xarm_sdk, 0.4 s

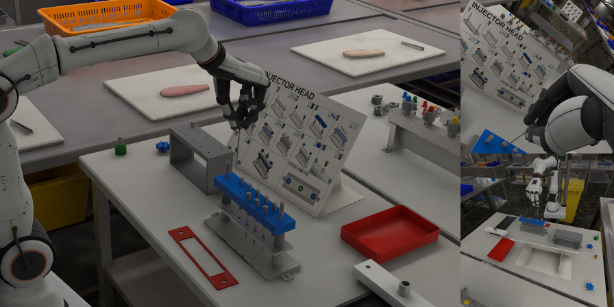R 585 -96 1163, 8 -1 -100, 98 -18 8, 0, tips 21 56 177, 34 75 179, 9 77 178, -15 60 81, -31 59 74. Base. Camera -425 -1088 1811, 62 63 -46, 72 -69 4
arm.set_servo_cartesian([584.5, -95.9, 1162.8, 175.4, -0.3, 79.8])
arm.set_gripper_position(0)
arm.move_thumb(21.4, 55.6, 176.8)
arm.move_index(34.0, 75.3, 178.5)
arm.move_middle(9.0, 76.9, 178.1)
arm.move_ring(-14.7, 59.9, 81.4)
arm.move_little(-30.9, 58.7, 74.3)
base.move(0.0, 0.0, 0.0)

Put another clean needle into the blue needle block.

arm.set_servo_cartesian([566.3, -132.3, 1130.3, 175.8, 0.2, 79.6])
arm.move_thumb(21.6, 62.1, 174.7)
arm.move_index(33.0, 71.7, 177.3)
arm.move_middle(8.8, 74.7, 176.6)
arm.move_ring(-15.0, 60.3, 80.9)
arm.move_little(-30.3, 58.6, 74.3)
base.move(0.0, -0.1, 0.0)
